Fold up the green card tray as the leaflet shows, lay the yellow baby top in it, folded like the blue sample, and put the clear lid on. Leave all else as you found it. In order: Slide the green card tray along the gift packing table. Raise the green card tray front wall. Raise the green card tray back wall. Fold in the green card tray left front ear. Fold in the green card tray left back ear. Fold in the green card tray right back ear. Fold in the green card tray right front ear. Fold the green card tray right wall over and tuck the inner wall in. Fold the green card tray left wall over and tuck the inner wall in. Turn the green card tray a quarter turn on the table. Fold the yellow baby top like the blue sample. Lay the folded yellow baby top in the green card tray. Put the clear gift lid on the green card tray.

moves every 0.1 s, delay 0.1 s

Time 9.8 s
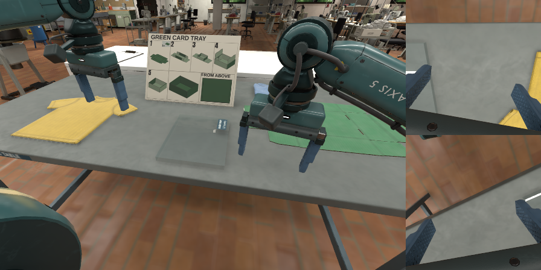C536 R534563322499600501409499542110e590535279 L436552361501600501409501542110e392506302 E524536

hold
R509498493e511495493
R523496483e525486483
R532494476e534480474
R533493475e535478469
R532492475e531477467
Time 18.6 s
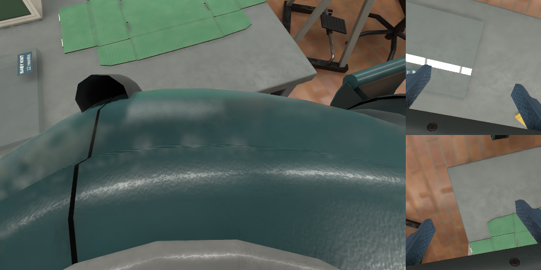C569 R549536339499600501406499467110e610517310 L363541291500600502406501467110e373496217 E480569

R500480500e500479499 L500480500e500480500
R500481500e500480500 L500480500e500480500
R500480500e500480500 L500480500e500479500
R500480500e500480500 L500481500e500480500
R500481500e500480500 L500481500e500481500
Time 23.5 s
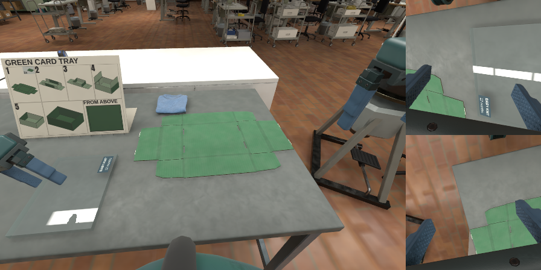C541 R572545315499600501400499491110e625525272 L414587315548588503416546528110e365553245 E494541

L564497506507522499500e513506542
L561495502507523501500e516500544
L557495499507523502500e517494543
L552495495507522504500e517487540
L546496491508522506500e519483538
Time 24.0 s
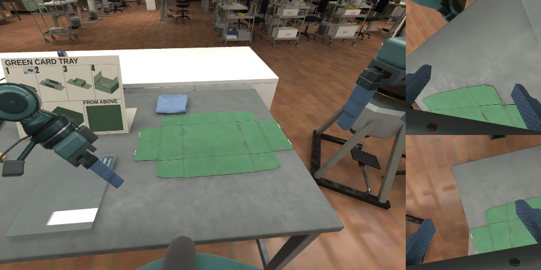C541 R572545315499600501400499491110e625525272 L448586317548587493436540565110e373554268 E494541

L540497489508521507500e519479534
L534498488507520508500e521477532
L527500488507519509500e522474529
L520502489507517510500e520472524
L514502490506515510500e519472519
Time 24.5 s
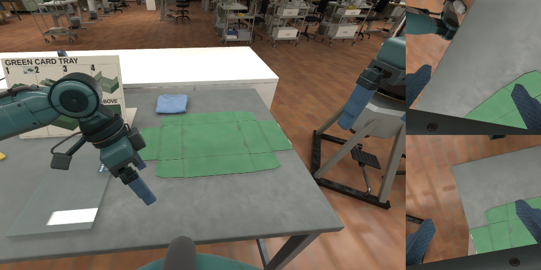C541 R572544315499600501400499491110e625525272 L469585310529595490465520591110e386539289 E494541

L510502490506513510500e518474516
L507504492505512509500e517477513
L503504494505510509500e515478510
L500503495504508508500e514479507
L499502496503507507500e511482505
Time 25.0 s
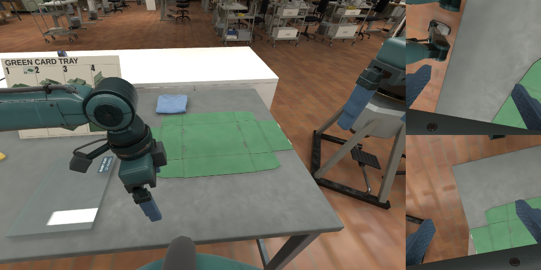C541 R572545315499600501400499491110e625525272 L473587306512599495483507598110e394529295 E494541

L499502497502506506500e509485504
L499501499502504504500
L500500500502502502500
L499501499
L499501499500500501500
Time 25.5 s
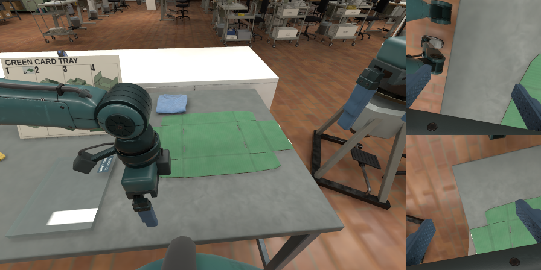C541 R572545315499600501400499491110e625525272 L472587305502600500492500600110e398523296 E494541

L500500500
hold
hold
R497503504
R494509511
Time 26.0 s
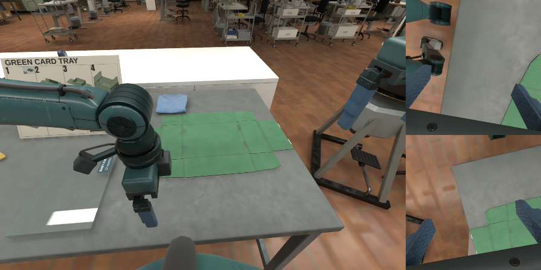C541 R572545315499600501400499491110e625525272 L472587305501600500491501600110e399523297 E494541

R489516521501500500500
R483523530
R480527535502500500500
R481527536e487498522
R482526536502500501500
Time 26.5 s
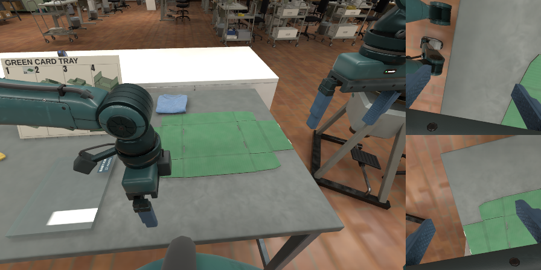C541 R564556329499600502400499492110e619524283 L472587305501600500491501600110e399523297 E494541

R482527537
R483528537502500500500
R484528537503500500500
R483528536
R481527535502500500500
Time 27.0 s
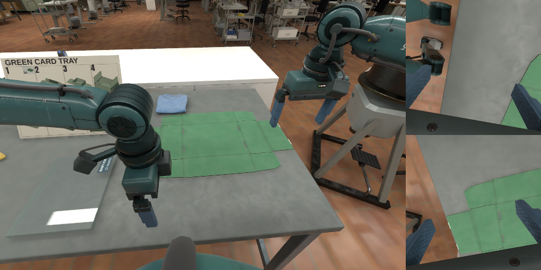C541 R556570349499600505400499492110e609527296 L472587305501600500491500600110e399523297 E494541

R481527535502500500500
R482526535503500501500
R483526535
R483526535502500500500e471506520
R483527535502500500500e469507519
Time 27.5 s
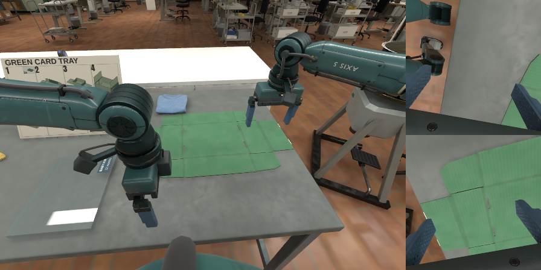C541 R546585368498600507400499492110e595532308 L472587305501600500491500600110e399523297 E494541

R483527536503500500500e468512518 Le499497499
R485529533
R486530530502500500500
R488535526
R489539521
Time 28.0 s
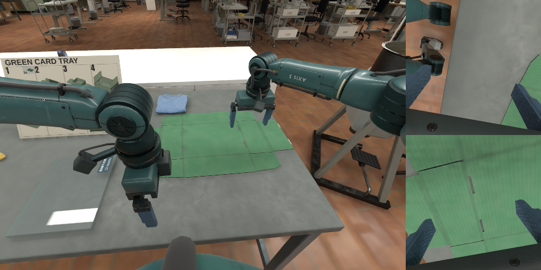C541 R538601385498599510400499491110e577540317 L472587305501600500491500600110e399522296 E494541

R492536515
R495528511
R497517507
hold
R500501501
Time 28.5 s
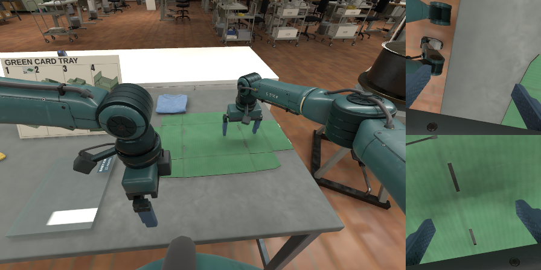C541 R535616391498599511400499491110e567548318 L472587305501600500491501600110e399522296 E494541

hold
hold
R500503500
R500508500
R500509500
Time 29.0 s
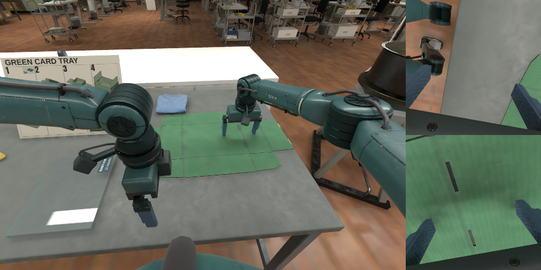C541 R535616392498599511400499492110e567548318 L472587305501600500491501600110e399522296 E494541

R500506501
R500503501
R500505500
R500505500500500500500
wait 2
R500505494 L502502500
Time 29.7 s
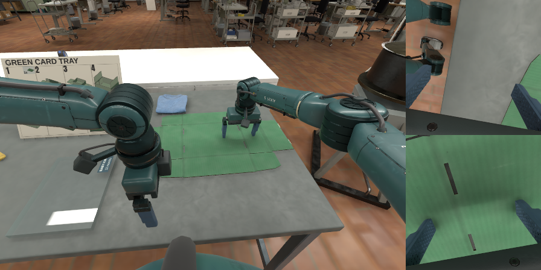C541 R535618392498599511400499491110e566549319 L472587305501600500491500600110e399522297 E494541

R501505488 L505504499
R502505480499500500500 L508507497
R503505475498500500500 L509508497
R502504472497500500500 L510509497
R502504470497500500500 L511509497
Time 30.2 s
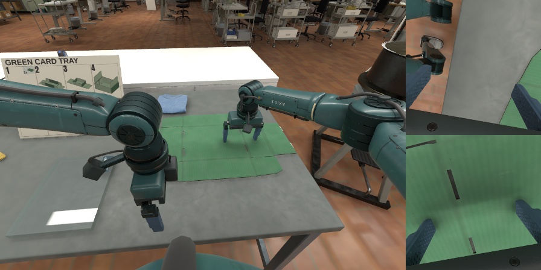C541 R535618384498599511400499491110e575548317 L475590304501600500491500600110e402523299 E494541

R503503471 L511509496
R504503472497500500500 L510508496
R504504473 L510508496
R503504473497500500500 L510508497
R503504471 L510508497
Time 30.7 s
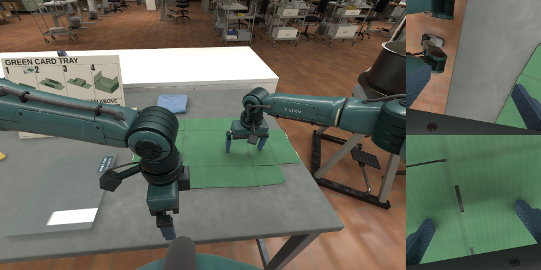C541 R536618370498600508400499492110e587546313 L481595302501600500491501600110e408525302 E494541

R503504472498500500500 L510508497
R503505472497500500500 L510509496
R504505472 L510509496
R504505472497500500500 L510509496
R504505472 L511509497
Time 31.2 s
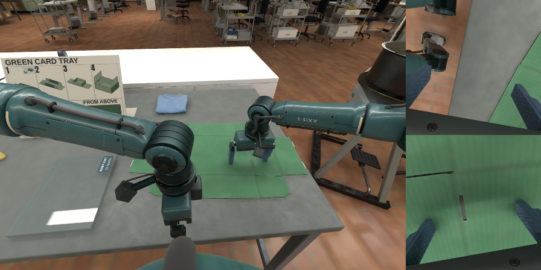C541 R538618356498600506400499491110e595545308 L486600300501600500491501600110e414528305 E494541

R503505473497500500500 L511509497
R502505472e510499493 L510508497
R502505472497500500500e510498493 L510508497
R504505473e511499492 L510508497
R503505477 L509507497
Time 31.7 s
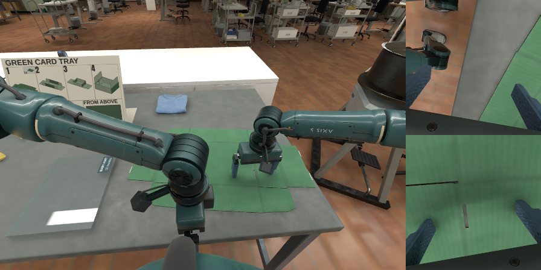C541 R539619342499600503400499491110e602544303 L492605298501600500491500600110e421532308 E494541

R503505483498500500500 L506505498
R502505489 L503503499
hold
R501505497498501500500
hold
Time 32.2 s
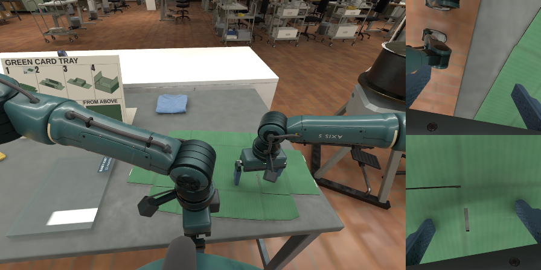C541 R539619338499600502400499491110e604544302 L494606297501600500491501600110e423533308 E494541

hold
R501498498 L500504511501502500500
R501492500 L501509522501505500500
R500492510500503500500 L501511527501506500500e499503500
R500496517500506500500e493498506 L500511527502506500500e502502501
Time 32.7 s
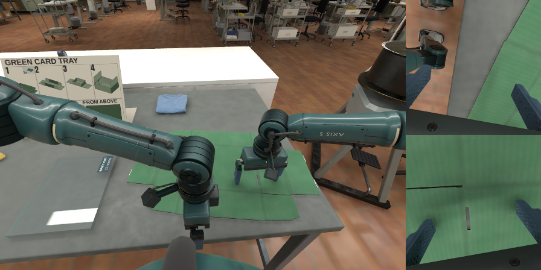C541 R539616338499600501400499492110e604543302 L494608303502600500496500600110e423533308 E494541

R500499521500508500500 L500510528502506500500
R501500522501508500500 L500510528502506500500
R501502521500508500500 L500512527502506500500
R500500521500508500500 L500511525502505500500
R500502515 L500512517502503500500
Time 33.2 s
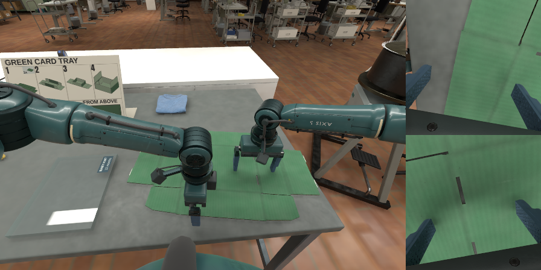C541 R540617350499600501400499508110e599544306 L494615319502600504508496600110e424537309 E494541

R500505508 L500511507
R500506503 L501508501
R500505500 L500504500
R501504500 L500503500
R500504500 L500502500
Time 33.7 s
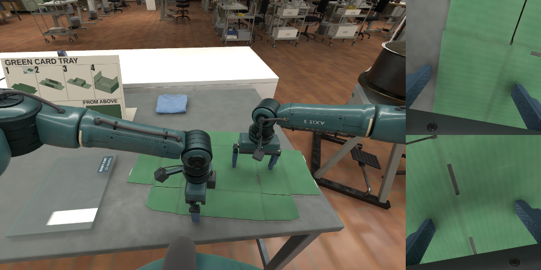C541 R540619352499600501400499509110e598545306 L494619321502600505509495599110e425540309 E494541

hold
L500501501
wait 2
L500501503
L500500506
L500500507
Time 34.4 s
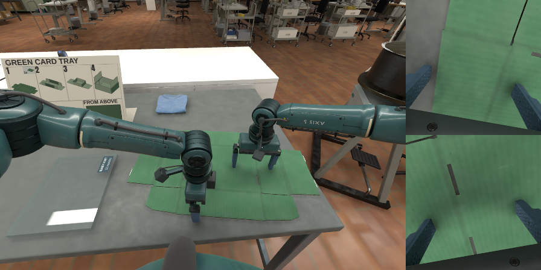C541 R540619352499600501400499509110e598545307 L494619322502600504509495600110e425540309 E494541

L501500505
hold
L500500502
L500498501
L500496501
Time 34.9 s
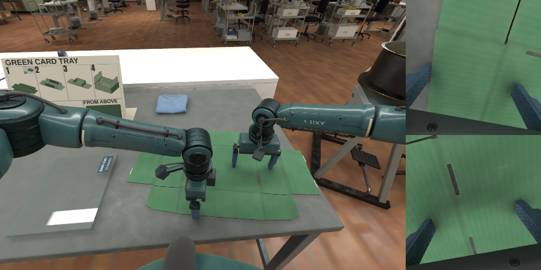C541 R540619352499600501400499509110e598545307 L495619323502600505509495599110e425540309 E494541

L500493501
L500492502502500499500
L500490502503500499500
L501489503504500500500e500489500
L501487504505500500500e501487500
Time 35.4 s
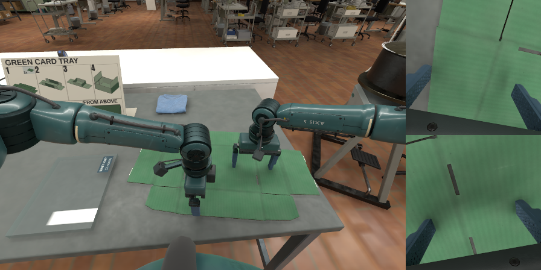C541 R540619352499600501400499509110e598545307 L495614324503600509509491599110e424537309 E494541

L501485504506500500500
L500485505507500500500
L500486507507500499500
L501488507507500499500
L501490507506500499500
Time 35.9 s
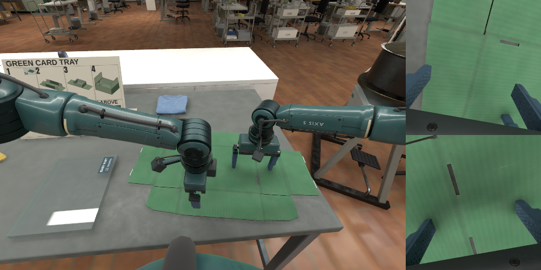C541 R540620352499600501400499509110e597545307 L495607327504598522508478597110e423532308 E494541

L501494505504500500500
hold
hold
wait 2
R501505499 L502512490493500501500
R501506499 L504523481487500501500
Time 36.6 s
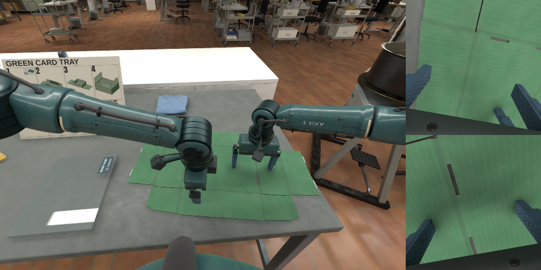C541 R540620352499600501400499509110e597545307 L495606328504597525508475596110e423530308 E494541

R501507499 L506528482486500501500
R501508499 L507527490488500501500
L505522496492500500500
L502514501496500500500
L500509502
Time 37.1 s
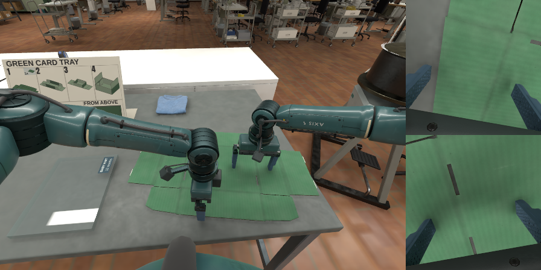C541 R540620352499600501400499509110e597545307 L498618321502600505509495600110e428540309 E494541

L500506502
L500503504e503498501
L500502505
L501502507
L501501508
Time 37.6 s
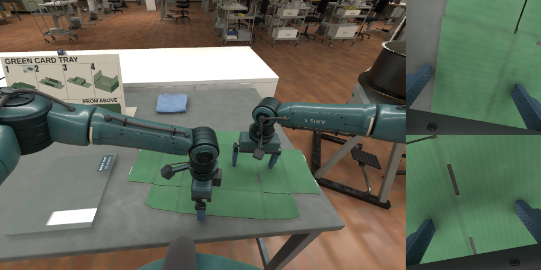C541 R540617353499600502400499509110e598544307 L498618322502600502509498600110e429539310 E494541

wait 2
L500500504
L500498504
L500496505
L500494504
L501491504503500499500
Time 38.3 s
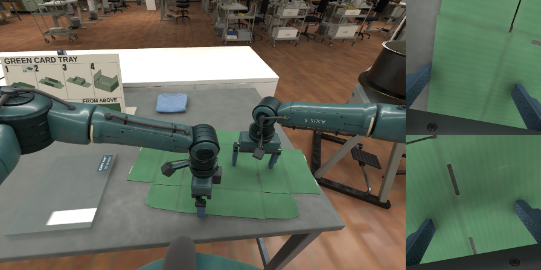C541 R540617352499600502400499509110e598544307 L498618323502600502509498600110e429539310 E494541

L501488505504500499500
L501486506506500499500
L500484508507499499500
L500484506508499500500
L500484507509500500500
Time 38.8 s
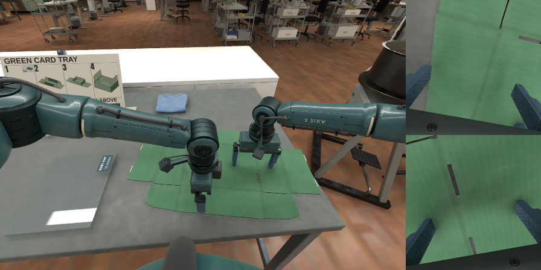C541 R540617352499600502400499509110e598544307 L498612325503599510509490599110e427535309 E494541

L501485507509500499500
L501487507509500499500
L501492505
hold
L501500501500500500500
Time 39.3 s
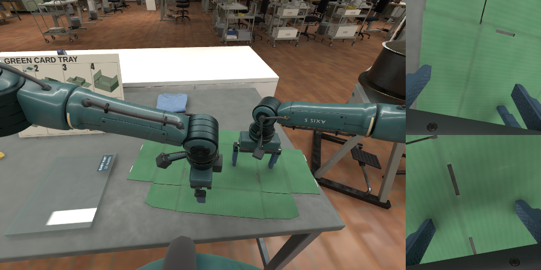C541 R540617353499600502400499509110e598544307 L498604328504597525509475596110e426529309 E494541

hold
L500502502499500500500
L497507510495500501500
L494513520491501501500
L493516524489501501500
L492516525488500501500
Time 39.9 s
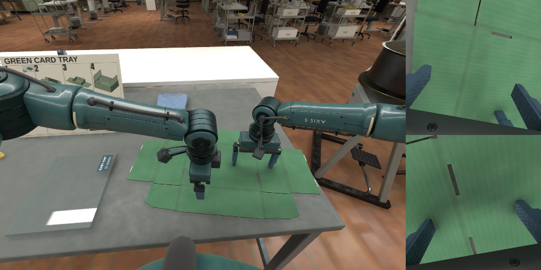C541 R540617352499600502400499509110e598544307 L497608334503599516510484598110e427534309 E494541

L493515524488500501500e510514502
L494515522489501500500e512513502
L496516515494501500500
L499515508
L501511503
